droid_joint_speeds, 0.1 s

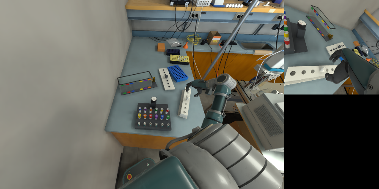R joints -1 28 59 89 51 -94 -57, 338 -565 154, 3 1 -100, 99 17 3, 48, tips 15 16 124, 23 78 125, 6 79 125, -10 40 66, -22 39 59. Torso joints 910. Base. Head -29 54. Camera 116 -41 742, 52 -28 -81, -48 -88 0

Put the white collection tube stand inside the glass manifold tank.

[-0.04, -0.09, -0.03, -0.15, -0.02, 0.20, -0.16, 0.62, 0.000, 0.045, 0.000, 0.000, -0.049, 0.000, 0.000, -0.050, 0.000, 0.000, 0.000, 0.000, 0.000, 0.000, 0.000, 0.000, 0.000, 0.000, 0.00, 0.00, 0.00]
